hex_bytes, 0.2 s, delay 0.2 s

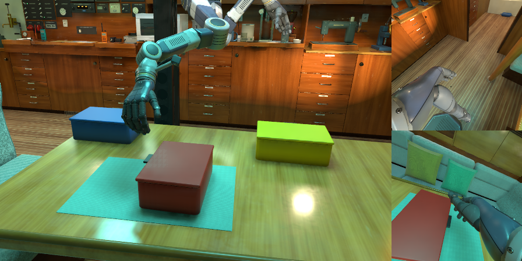R -126 308 819, 22 95 -22, -36 -13 -93, 0, tips 69 88 86, 26 85 123, 5 72 127, -13 70 122, -35 67 106. L 420 75 1548, 15 89 -43, -69 -21 -69, 96, tips 15 12 123, 21 -106 124, 4 -106 125, -13 -107 122, -28 -104 102. Camera 1194, 0 36 93, 100 -1 0

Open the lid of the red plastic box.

77E8878A37B6A1CABFFFF8008008007FB7AE7E58008008008037E27F281A7BD7E7800800800800800800000800800800800800800800800800800800800800800800
